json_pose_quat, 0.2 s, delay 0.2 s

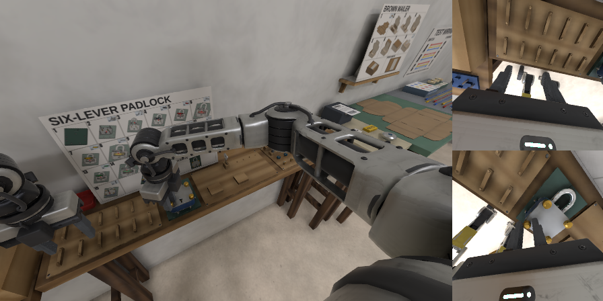R 442 -8 57, 0 0 -100, 83 -56 0, 20. L 412 207 92, 0 0 -100, 6 -100 0, 61. Base. Camera 117 -36 488, 70 -32 -64, -42 -91 0
{"right": {"position": [0.442, -0.008, 0.057], "rotation": [0.000, 0.883, 0.469, 0.000], "gripper": 0.020}, "left": {"position": [0.412, 0.207, 0.092], "rotation": [0.001, -1.000, -0.030, 0.001], "gripper": 0.061}, "base": [0.000, 0.000, 0.000]}

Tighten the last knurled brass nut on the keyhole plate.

{"right": {"rotation": [0.000, 0.999, 0.047, 0.000], "gripper": 0.008}}
